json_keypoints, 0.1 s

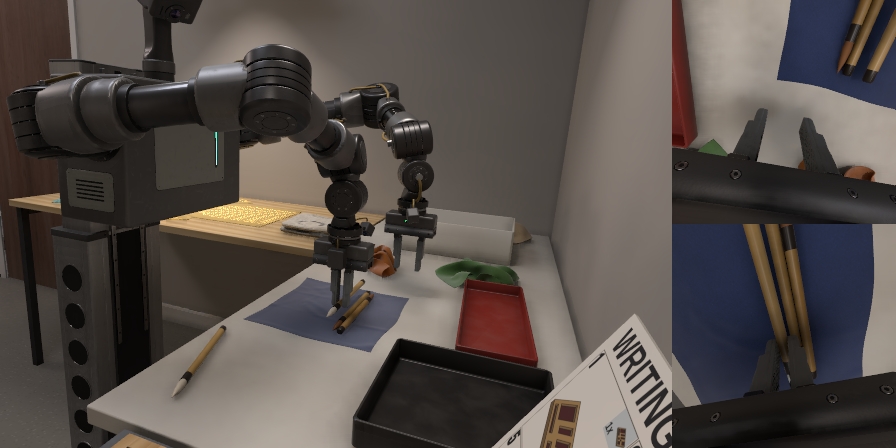R 474 24 820, 0 0 -100, 100 1 0, 11. L 560 225 853, 0 0 -100, -100 0 0, 38. Base. Camera 765 -765 1161, -36 91 -22, 93 38 5
{"right": {"points": [474.6, 24.0, 939.6, 458.8, 23.9, 819.6, 490.1, 24.1, 819.6]}, "left": {"points": [559.9, 224.7, 972.8, 531.2, 225.2, 852.7, 589.0, 225.2, 852.8]}, "base": [0.0, 0.0, 0.000]}

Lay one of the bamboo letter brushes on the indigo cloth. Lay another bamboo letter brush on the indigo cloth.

{"right": {"points": [474.6, 23.7, 932.4, 464.5, 24.0, 812.4, 484.7, 24.1, 812.4]}, "left": {"points": [559.6, 224.1, 972.6, 532.3, 224.5, 852.5, 587.1, 224.5, 852.6]}}
